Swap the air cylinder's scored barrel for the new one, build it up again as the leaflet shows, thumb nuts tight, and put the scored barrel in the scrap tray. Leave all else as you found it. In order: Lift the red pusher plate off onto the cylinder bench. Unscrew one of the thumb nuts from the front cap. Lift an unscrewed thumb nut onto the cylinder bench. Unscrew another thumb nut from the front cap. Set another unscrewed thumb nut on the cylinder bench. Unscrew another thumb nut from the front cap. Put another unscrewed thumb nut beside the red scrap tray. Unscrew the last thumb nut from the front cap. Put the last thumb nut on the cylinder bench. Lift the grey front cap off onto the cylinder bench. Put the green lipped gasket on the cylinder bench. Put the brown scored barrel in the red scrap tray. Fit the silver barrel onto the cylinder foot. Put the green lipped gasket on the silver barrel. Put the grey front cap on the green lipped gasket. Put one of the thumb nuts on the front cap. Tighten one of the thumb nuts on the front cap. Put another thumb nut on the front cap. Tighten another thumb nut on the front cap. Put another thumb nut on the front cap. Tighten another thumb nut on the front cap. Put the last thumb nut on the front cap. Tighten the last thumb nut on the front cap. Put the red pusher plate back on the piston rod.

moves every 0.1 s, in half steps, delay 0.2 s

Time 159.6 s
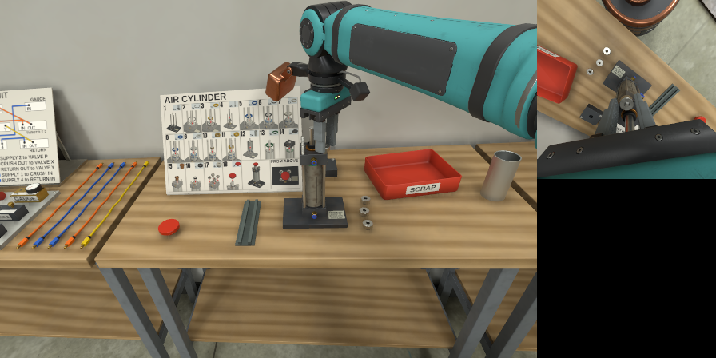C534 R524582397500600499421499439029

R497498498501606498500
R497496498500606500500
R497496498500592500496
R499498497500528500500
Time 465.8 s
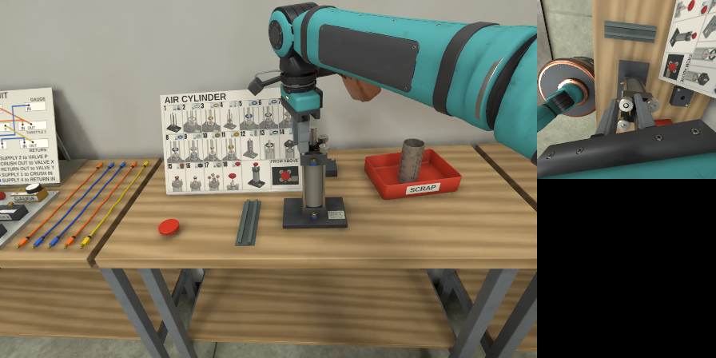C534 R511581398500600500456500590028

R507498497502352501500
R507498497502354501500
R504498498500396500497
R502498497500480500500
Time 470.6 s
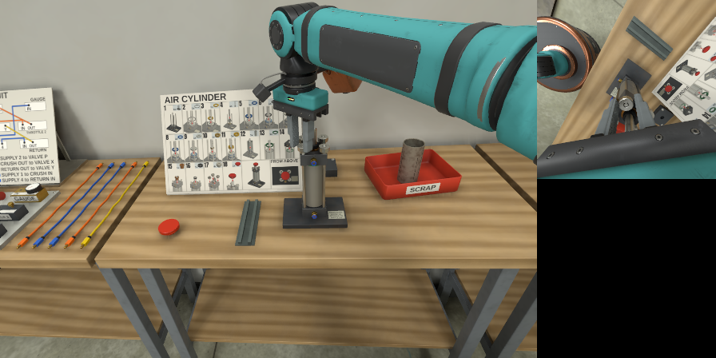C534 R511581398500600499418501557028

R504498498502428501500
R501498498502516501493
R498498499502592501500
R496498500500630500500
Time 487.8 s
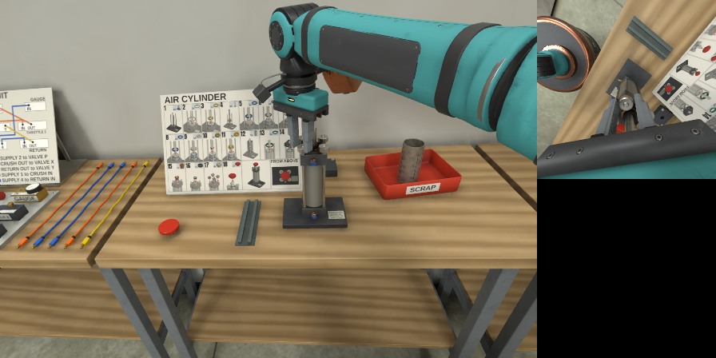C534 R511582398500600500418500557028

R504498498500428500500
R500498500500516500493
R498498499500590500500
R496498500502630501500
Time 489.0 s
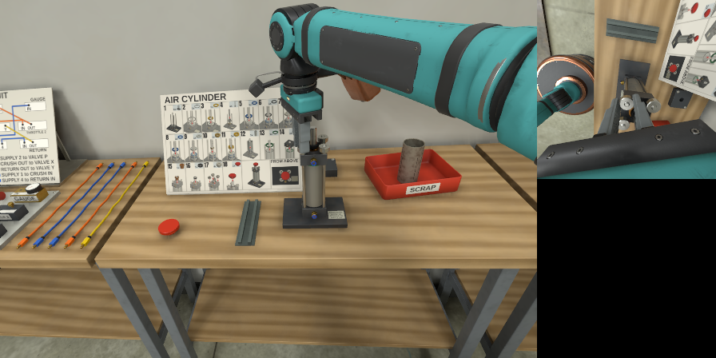C534 R511582398500600500491500600032

R502498497500434500500
R503498495500396500500
R503500495500382500500
R505502496500380500500
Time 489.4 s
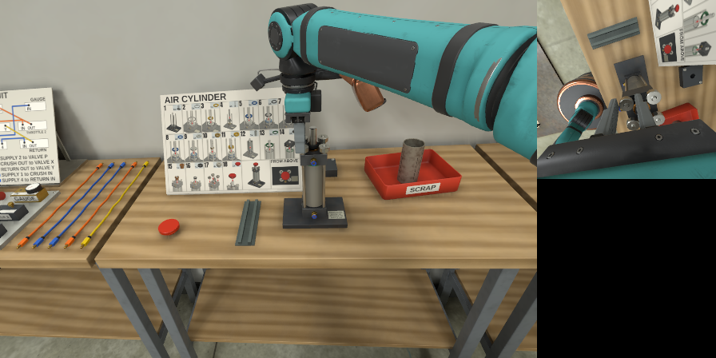C534 R511582399500600500499500600029

R505500496500378500500
R507500497502380501500
R504500498502380501500
R504500498502380501500
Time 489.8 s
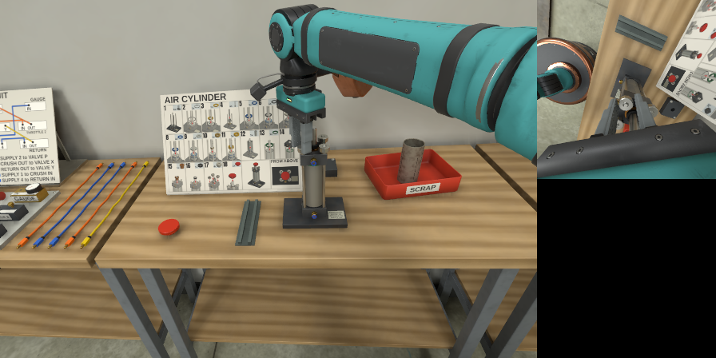C534 R511582398500600500437501577029

R503500499500406500500
R503498499500442500500
R503498499
R501498498502492501471
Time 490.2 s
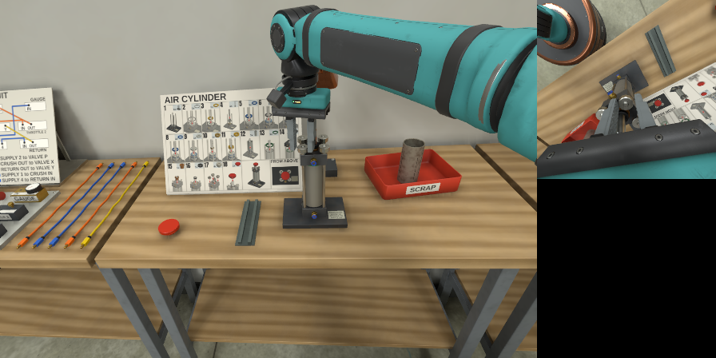C534 R511583398500600500404500527029

hold
hold
hold
hold
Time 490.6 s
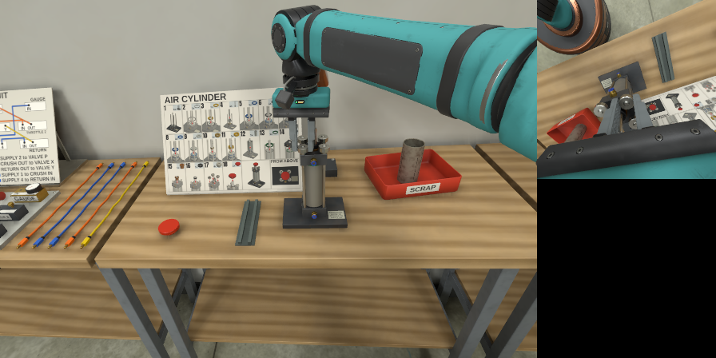C534 R512583398500600500402500520023

hold
R499498497499538502500
R499498497499574502500
R498498499499604502500
R498498499500614500500
R498498499500616500500
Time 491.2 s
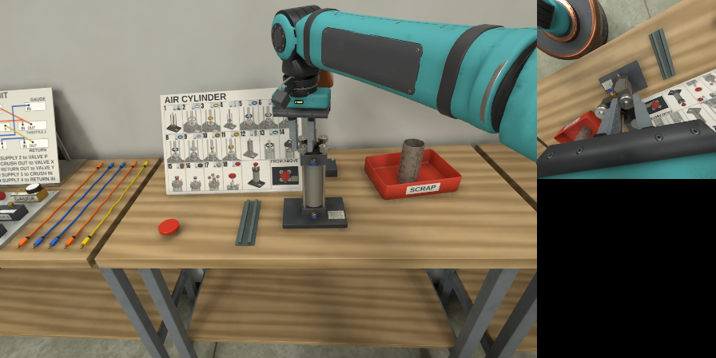C534 R512583398500600500409500542023

R498498499500618500500
R497498501500618500500
R497498501500612500500
R497498501500582500500
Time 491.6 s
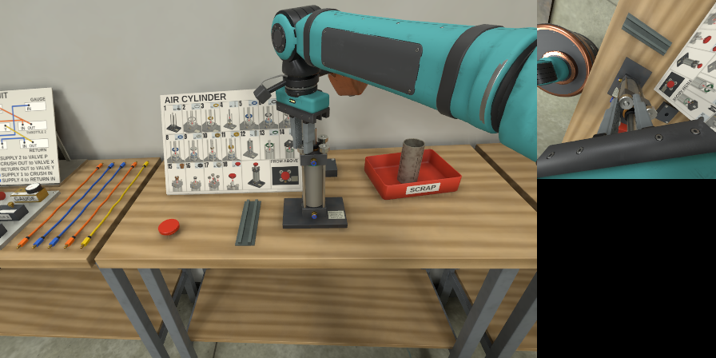C534 R512583398500600500452500588023

hold
R497498501499520502500
hold
hold
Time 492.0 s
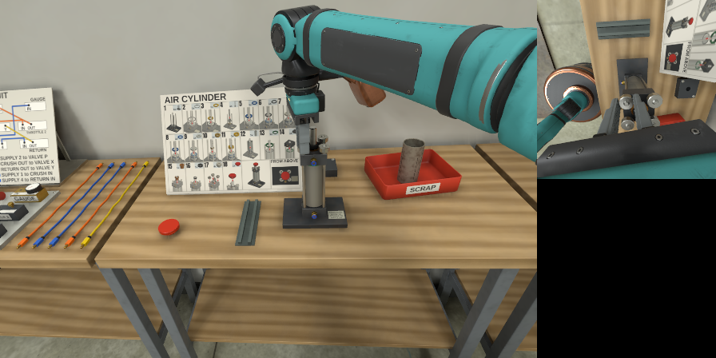C534 R512583398501600500493500600023

hold
R497498501502500501510
R497498501502500501505
hold
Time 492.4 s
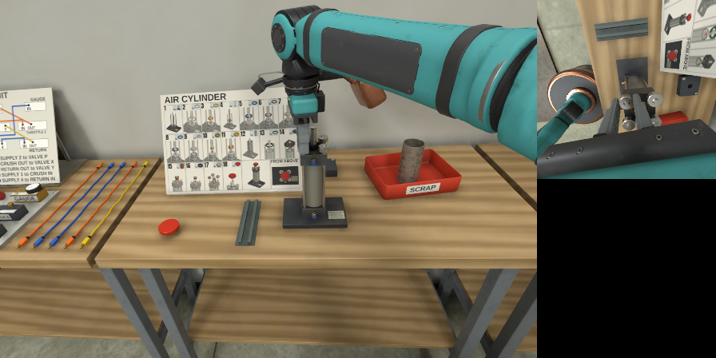C534 R512583398500600500495500600023

hold
R502496497500482500500
R502496497500446500500
R502498497500414500500
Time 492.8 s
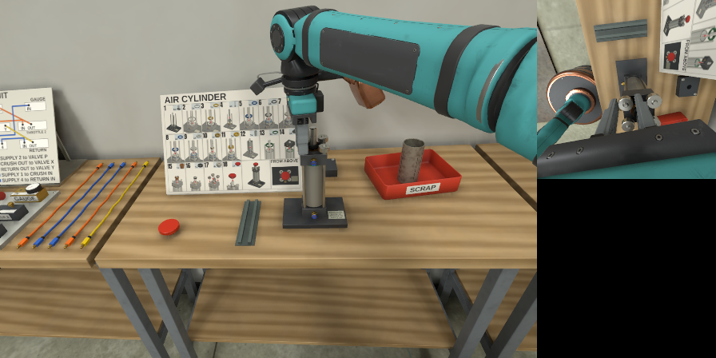C534 R511583399500600500494500600028

R502498497500392500500
R502498497500386500500
R502498497500384500500
R502498497502384501500
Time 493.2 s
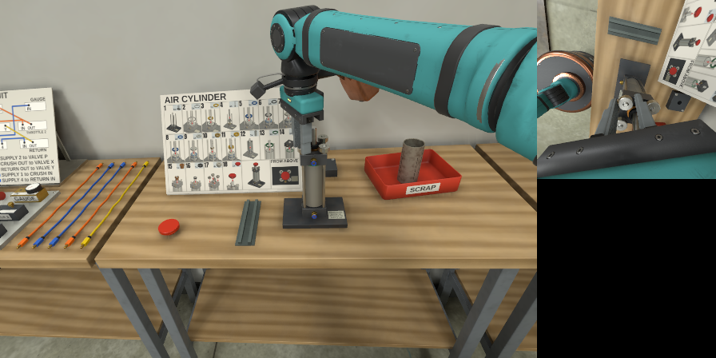C534 R511583398500600500451500587028

R502498497502384501500
R502498497502402501500
R503498499500438500500
R503498499500470500500
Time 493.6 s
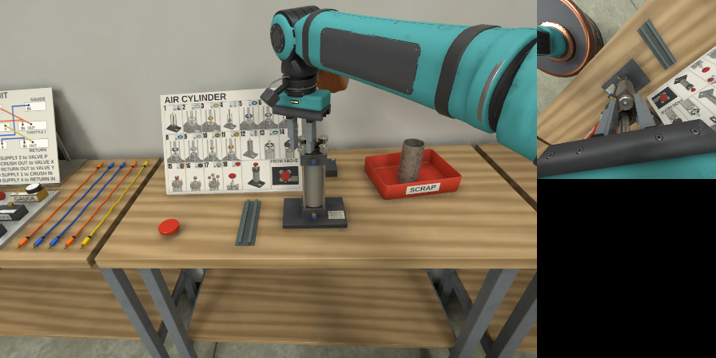C534 R511583398500600500408500540028

hold
R501496498502498501472
hold
hold
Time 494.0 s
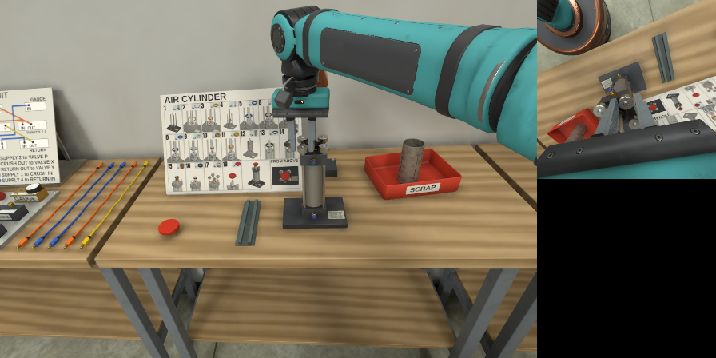C534 R512583398500600500402500521028

hold
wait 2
R499498497500536500500
R499498497500574500500
R498498499500604500500
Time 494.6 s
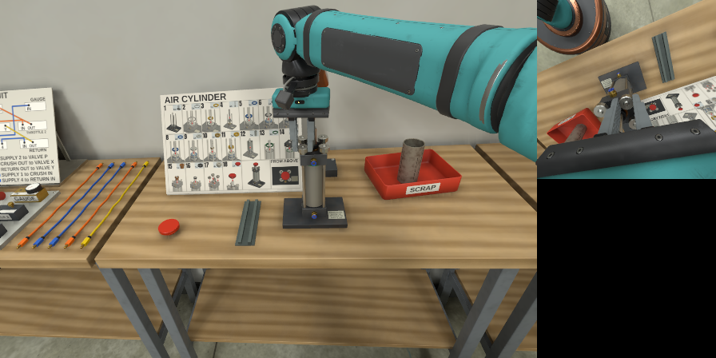C534 R512583398500600500403500524022

R498498499500614500500
R498496499500616500500
R498496499500618500500
R497496501500618500500
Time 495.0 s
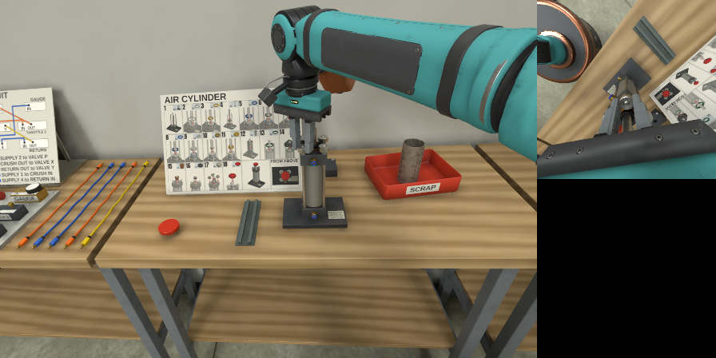C534 R512583398500600500433500574022

R497496501500612500500
R497496501500582500500
hold
hold
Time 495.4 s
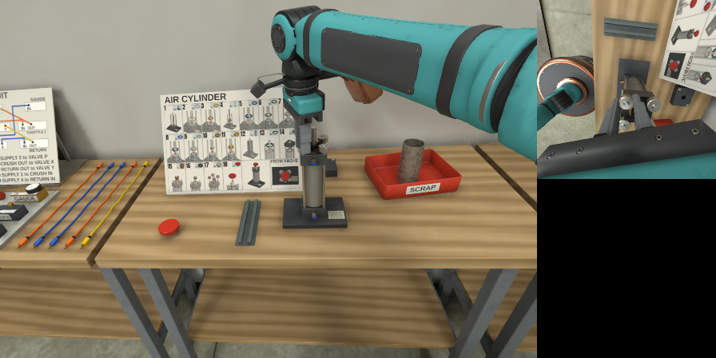C534 R512583398501600500487500599022

hold
hold
hold
R497496501501502503510
R497496501501502503506
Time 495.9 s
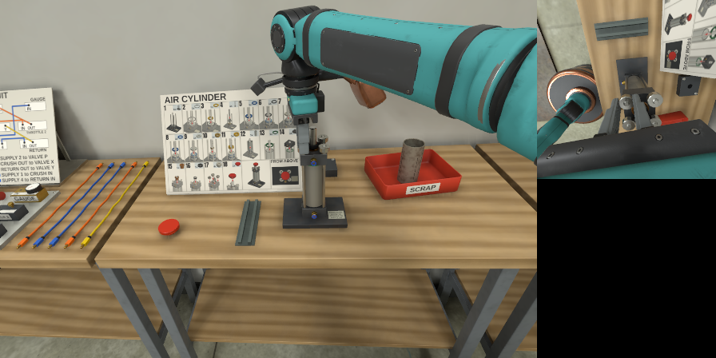C534 R512583398501600500494500600022

hold
R502498497500500500500
R502498497500480500500
R502498497500446500500
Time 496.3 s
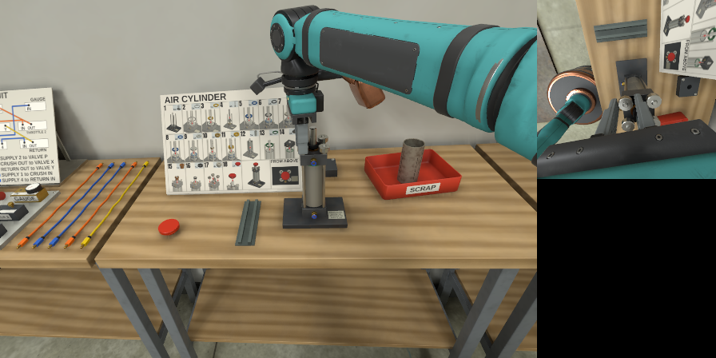C534 R511583399500600500495500600028

R502498497500412500500
R502498497500394500500
R502498497502386501500
R502498497502384501500
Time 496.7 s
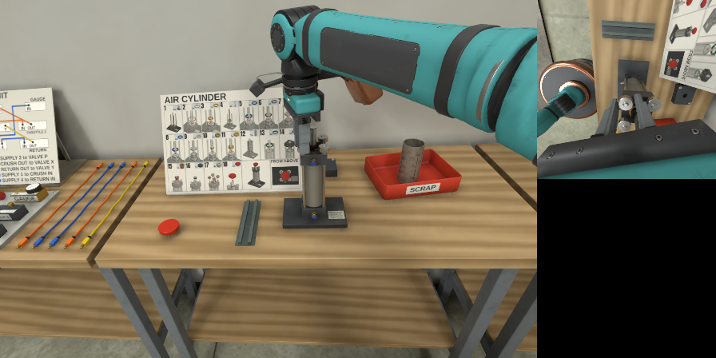C534 R511583398500600500465500594028

R502498497502382501500
R502498497502382501500
R501498498502402501500
R503498499500438500500
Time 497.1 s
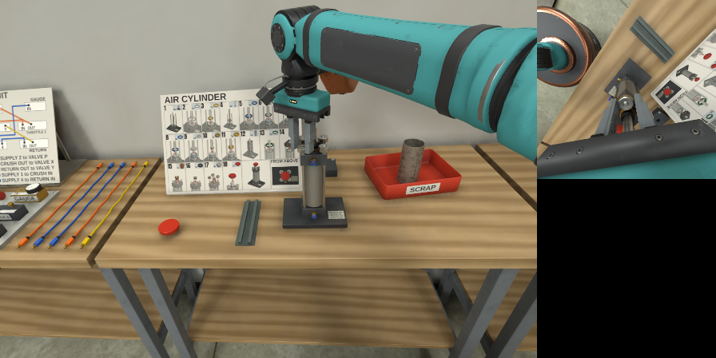C534 R511583398500600500416500554028

hold
hold
R501496498502498501472
hold
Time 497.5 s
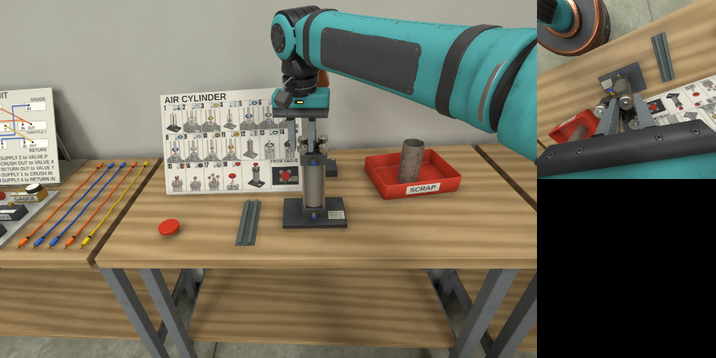C534 R512583398500600500402500521028

hold
hold
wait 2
R499496497500538500500
R499496497500574500500
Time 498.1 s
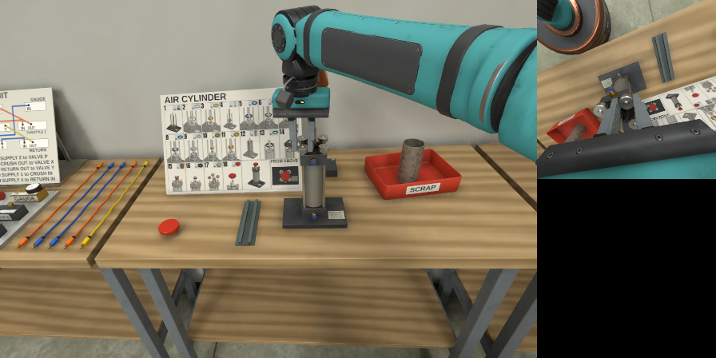C534 R512583398500600500402500520024

R499496497500604500500
R498496499500614500500
R498496499500616500500
R498496499500618500500
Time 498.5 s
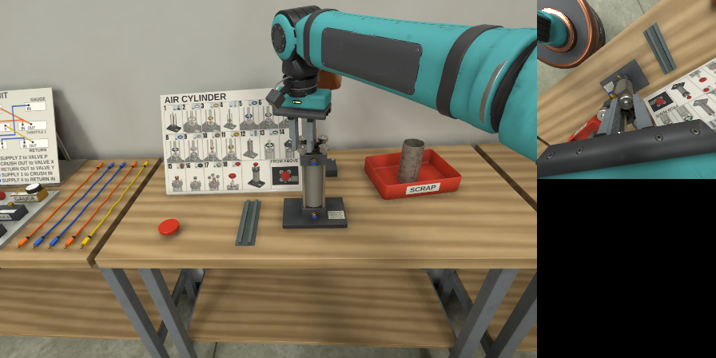C534 R512583398500600500417500556024

R498496499500618500500
R497496501500612500500
R497496501500582500500
hold
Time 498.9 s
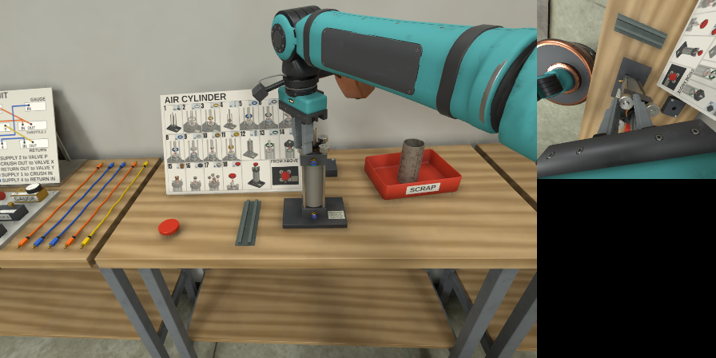C534 R512583398500600500467500595024

hold
hold
hold
hold
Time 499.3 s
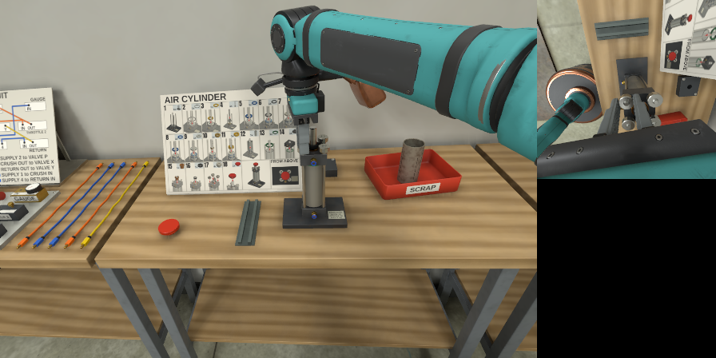C534 R512583398501600500494500600024

R497496501501502503510
R497496501501502503505
hold
hold
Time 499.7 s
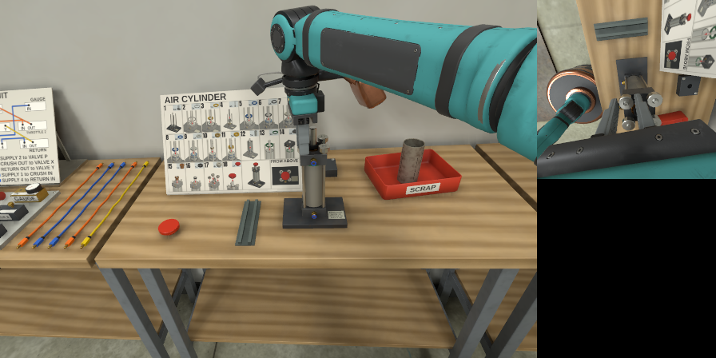C534 R511583399500600500495500600032

R502498497500480500500
R502498497500446500500
R502498497500412500500
R502498497500392500500
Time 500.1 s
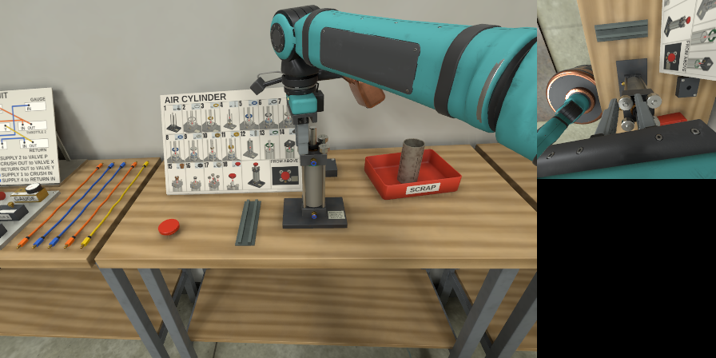C534 R511583399500600500486500599029

R502498497500386500500
R502498497502384501500
R502498497502384501500
R502498497502384501500
